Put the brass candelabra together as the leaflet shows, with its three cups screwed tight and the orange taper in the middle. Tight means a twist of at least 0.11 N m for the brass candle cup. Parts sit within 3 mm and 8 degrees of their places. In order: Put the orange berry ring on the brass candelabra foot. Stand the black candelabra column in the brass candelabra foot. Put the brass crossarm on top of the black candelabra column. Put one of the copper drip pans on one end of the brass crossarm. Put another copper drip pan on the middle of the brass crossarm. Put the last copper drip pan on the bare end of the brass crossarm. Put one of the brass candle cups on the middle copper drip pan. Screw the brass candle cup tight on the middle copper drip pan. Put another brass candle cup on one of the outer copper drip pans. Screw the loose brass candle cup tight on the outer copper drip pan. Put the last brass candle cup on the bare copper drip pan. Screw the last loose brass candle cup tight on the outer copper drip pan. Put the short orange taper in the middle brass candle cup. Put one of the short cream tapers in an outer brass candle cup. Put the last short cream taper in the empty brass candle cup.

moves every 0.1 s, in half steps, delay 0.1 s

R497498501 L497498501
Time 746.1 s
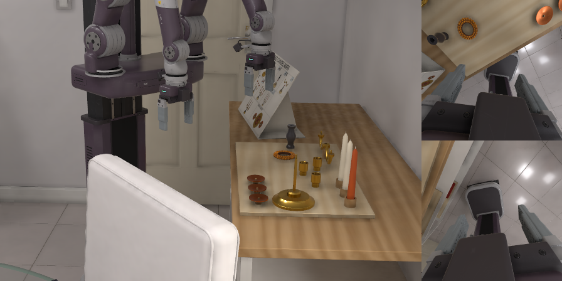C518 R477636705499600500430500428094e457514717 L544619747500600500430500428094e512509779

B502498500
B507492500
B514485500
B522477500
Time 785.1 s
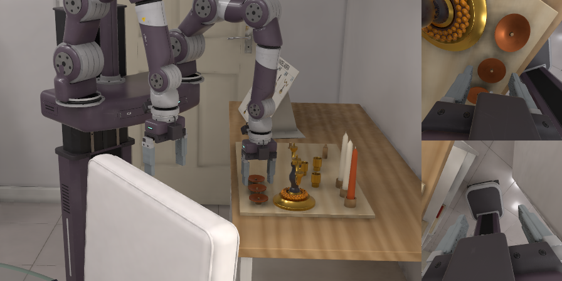C518 R476636613499600500430500428094e455514626 L541672676500600500403499476068e539545679

L497516501
hold
hold
L498498499501500498460
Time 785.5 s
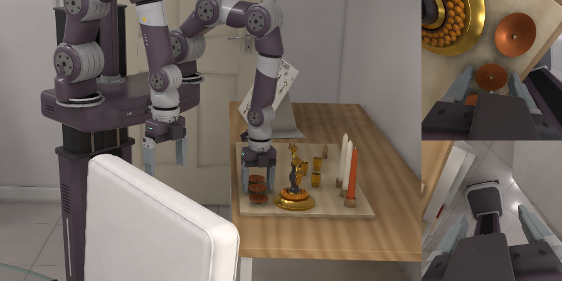C518 R476636613499600500430500428094e455514626 L541676676500600500403500476068e540550678

L500498500500500500460
L500498500500500500460
L499498502500500500490
L497496501500500500490
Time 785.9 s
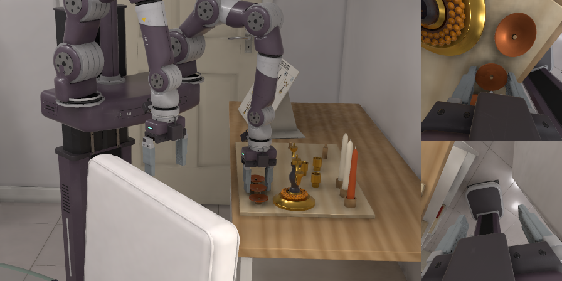C518 R476636613499600500430500428094e455514626 L541676676500600500403500476055e540550678

L497488501500500500490
L498480499
L498472499
L497470501
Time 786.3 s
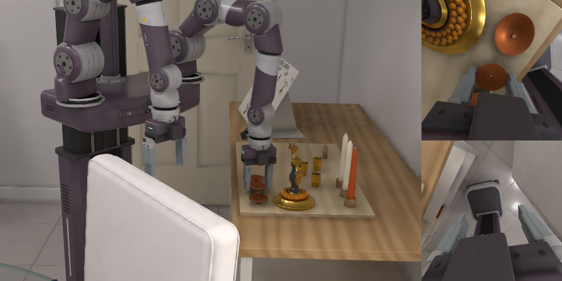C518 R476636613499600500430500428094e455514626 L541674676500600500403500476055e538546678

L497478501
hold
hold
hold
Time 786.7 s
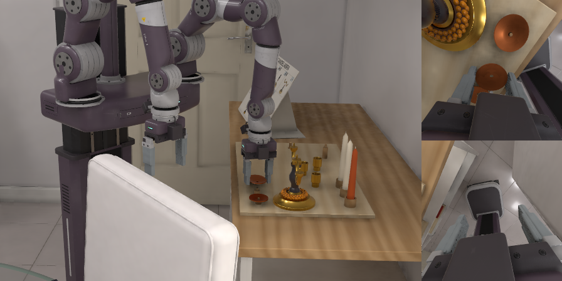C518 R476636613499600500430500428094e455514626 L541670676500600500403500476055e538544679

hold
L499478502500498500500
L502456501500494500500
L509430503500492500500
L518414504500490500500
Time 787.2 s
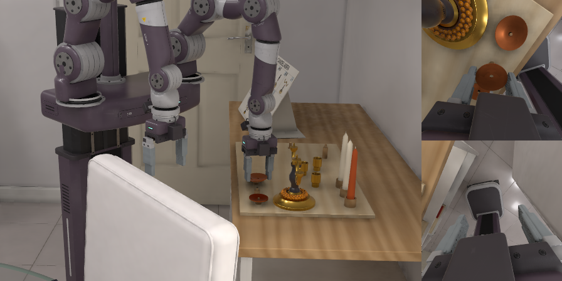C518 R476636613499600500430500428094e455514626 L541666676500600500403500474055e536539680

L528408506500488500500
L542412507500486500500
L558420511502486501500
L570432511502486501500
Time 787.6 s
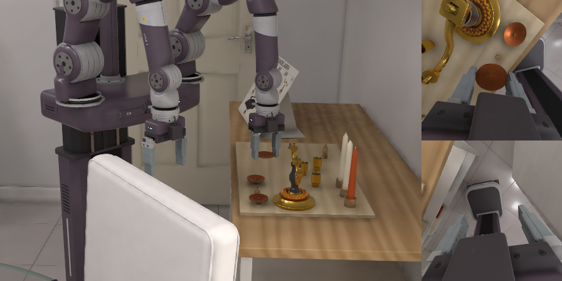C518 R476636613499600501430500428094e455514626 L547648677501600499406500466055e531524688

L582450514502486501500
L586466515500488500500
L574490515500490500500
L552506511501494498500
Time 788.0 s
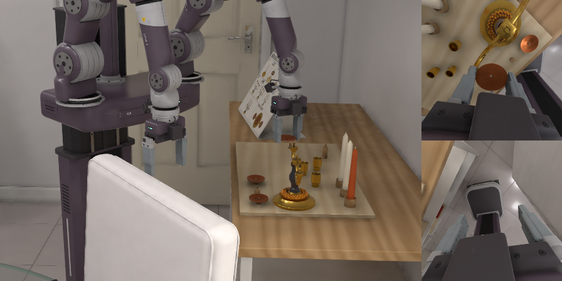C518 R476636613499600501430500428094e455514626 L563637680499600500410499457055e532519694

L526508505
L508502501
hold
hold
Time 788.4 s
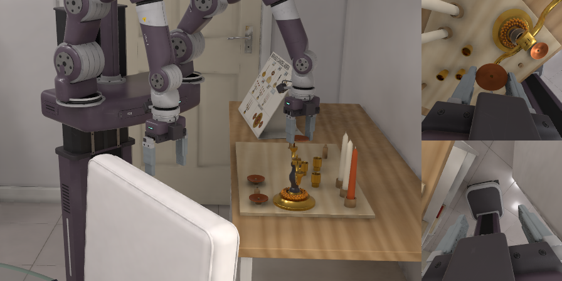C518 R476636613499600500430500428094e455514626 L571638681500600500411500455055e536522695

L490500515
L483504528
L481510529
L485510524500498500500
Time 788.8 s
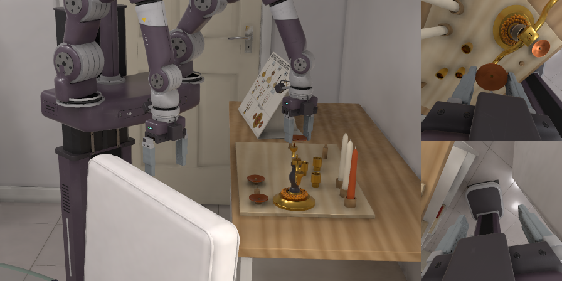C518 R476636613499600500430500428094e455514626 L569639685500600500411500455055e536522697

L491506514
hold
hold
hold
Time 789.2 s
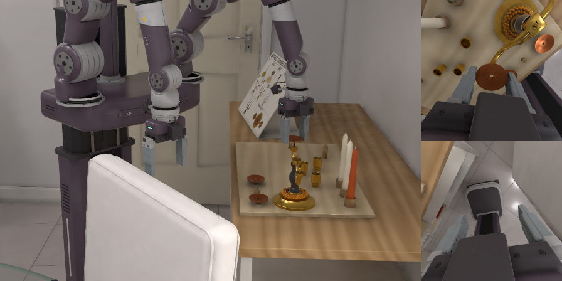C518 R476636613499600500430500428094e455514626 L568641687500600500411500454055e536522698

L498500499
L499504502
L499508502
L498512499
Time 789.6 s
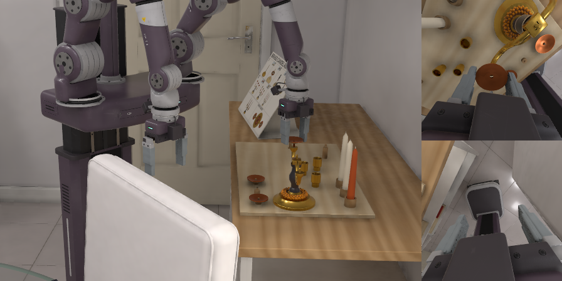C518 R476636613499600500430500428094e455514626 L568642687500600500411500454055e537523698

L498516499
L497516501
L497508501
hold
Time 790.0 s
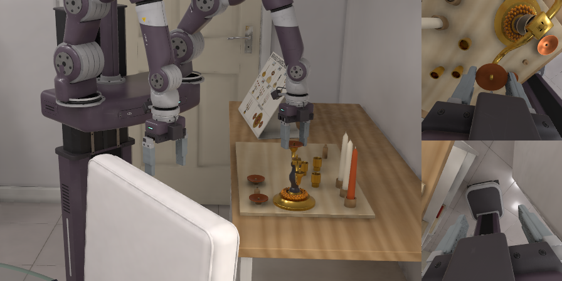C518 R476636613499600500430500428094e455514626 L568645687500600500411500454055e539525697

hold
L497498501500500500514
L498498499500500500513
L498498499
hold
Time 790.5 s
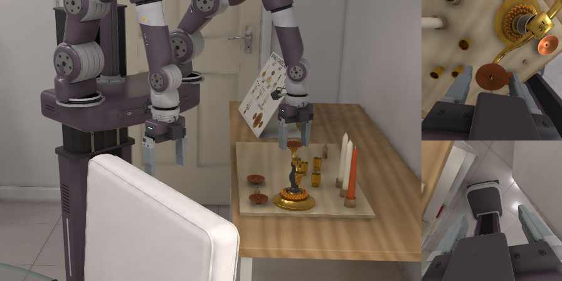C518 R476636613499600500430500428094e455514626 L568645687500600500411500454068e539525697

hold
hold
L497484501
L495470502
L476458508
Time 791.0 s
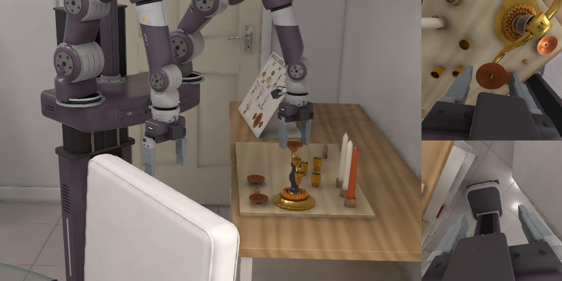C518 R476636613499600500430500428094e455514626 L568643687500600500411500454068e538525697

L452454514
L427462520
L412482525500498500500
L414518526
